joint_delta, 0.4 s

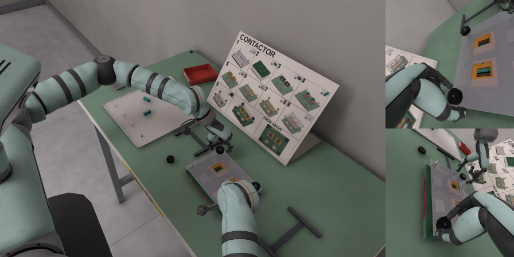R joints 66 67 -52 110 100 -66 20, 512 -156 918, -1 0 -100, 58 81 0, 11, tips 14 23 104, 12 57 105, 5 38 53. L joints 92 42 -78 80 94 -55 33, 615 21 917, 0 0 -100, -71 70 0, 27, tips 13 -12 105, 12 -66 106, 6 -36 62. Torso joints 205. Base. Camera 211 -488 1647, 36 61 -70, 86 -51 0

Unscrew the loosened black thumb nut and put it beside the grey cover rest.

R499478518440632459295489t498512496i502488497m500500500 L500500500501500500501501t500500500i500501500m500500500 B500500500
